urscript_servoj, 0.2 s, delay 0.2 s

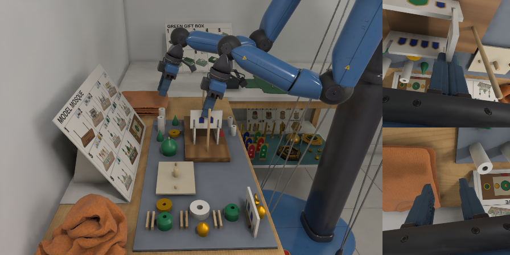R joints -6 19 81 2 -80 -4, 624 -156 128, 34 6 -94, -17 98 0, 40. L joints -26 1 108 -11 -97 23, 464 77 146, 28 7 -96, 0 100 7, 5. Torso joints 785. Base. Camera 556 904 574, -4 -86 -51, -100 4 2
servoj([-0.0999, 0.3297, 1.4200, 0.0263, -1.4031, -0.0733]) # right
rq_move(147) # right
servoj([-0.4470, 0.0234, 1.8916, -0.1853, -1.6851, 0.3946]) # left
rq_move(242) # left
set_torso([0.785])
set_base([0.000, 0.000, 0.0000])

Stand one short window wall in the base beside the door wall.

servoj([-0.0992, 0.3301, 1.4188, 0.0269, -1.4026, -0.0739]) # right
servoj([-0.3946, -0.0136, 1.8500, -0.1032, -1.5771, 0.3816]) # left
rq_move(255) # left
set_base([0.000, 0.000, 0.0003])
